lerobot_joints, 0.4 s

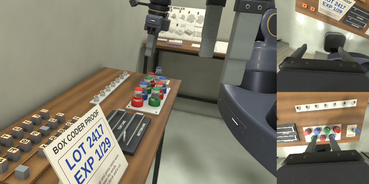R joints -21 17 -18 117 -23 45 32, 401 -217 171, 9 -2 -100, -23 -97 0, 48. L joints -19 -5 -19 113 -23 74 7, 329 292 282, 0 0 -100, 0 -100 0, 110. Torso joints 530. Camera 425 597 353, 0 -92 -38, -100 -4 9
{"right_j1.pos": -20.7, "right_j2.pos": 17.0, "right_j3.pos": -18.1, "right_j4.pos": 117.1, "right_j5.pos": -23.1, "right_j6.pos": 45.2, "right_j7.pos": 32.2, "right_grip.pos": 43, "left_j1.pos": -19.1, "left_j2.pos": -5.3, "left_j3.pos": -19.2, "left_j4.pos": 112.6, "left_j5.pos": -22.8, "left_j6.pos": 73.8, "left_j7.pos": 6.7, "left_grip.pos": 100, "t1.pos": 529.6}

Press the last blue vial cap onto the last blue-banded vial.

{"right_j1.pos": -18.4, "right_j2.pos": 14.2, "right_j3.pos": -17.8, "right_j4.pos": 112.2, "right_j5.pos": -19.5, "right_j6.pos": 55.9, "right_j7.pos": 25.7, "right_grip.pos": 100, "left_j1.pos": -19.1, "left_j2.pos": -5.4, "left_j3.pos": -19.2, "left_j4.pos": 112.6, "left_j5.pos": -22.8, "left_j6.pos": 73.8, "left_j7.pos": 6.7, "left_grip.pos": 100, "t1.pos": 529.6}
